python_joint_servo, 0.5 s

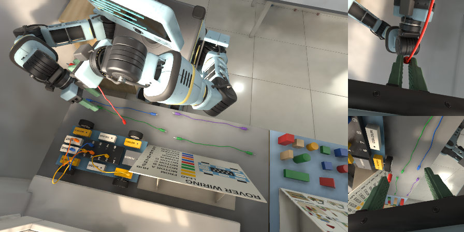R joints 140 47 -71 107 120 -84 124, 492 -126 913, -5 53 -85, -85 -47 -24, 66. L joints 156 13 -62 71 127 -74 161, 500 -83 1156, -4 -85 -53, 100 -5 0, 11. Torso joints 181. Base. Camera 713 252 1565, -38 -9 -92, -34 94 5
right.servo_j([2.439, 0.817, -1.240, 1.862, 2.103, -1.474, 2.162])
right.gripper.move(0.066)
left.servo_j([2.722, 0.235, -1.085, 1.234, 2.221, -1.286, 2.810])
left.gripper.move(0.011)
torso.move(0.181)
base.move(0.000, 0.000, 0.000)

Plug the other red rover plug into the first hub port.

right.servo_j([2.459, 0.746, -1.249, 1.953, 1.970, -1.526, 1.976])
left.servo_j([2.723, 0.235, -1.084, 1.235, 2.222, -1.286, 2.810])
left.gripper.move(0.000)
